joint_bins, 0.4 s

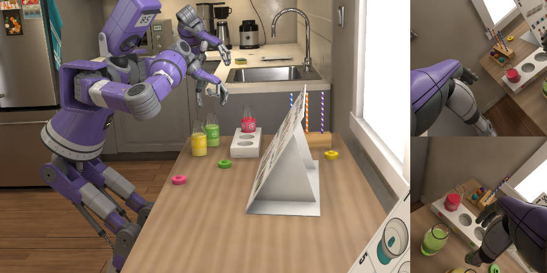R joints 118 34 -62 122 -116 97 -121, 487 -36 185, 1 0 -100, 94 34 1, 62, tips 15 8 125, 23 85 126, 6 85 125, -10 40 66. L joints 125 55 -42 126 84 -115 61, 434 210 296, 0 0 -100, -100 0 0, 96, tips 15 12 123, 21 -106 124, 4 -106 125, -13 -107 122. Torso joints 311. Base. Camera 953 -1632 548, -29 92 -28, 96 28 -6

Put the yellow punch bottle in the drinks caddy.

120 159 140 161 141 128 131 165 128 128 128 128 128 128 128 128 128 128 128 128 128 128 128 128 128 128 128 255 128 128 128 128 128 128 128 128 128 128 128 128 128 128 128 128
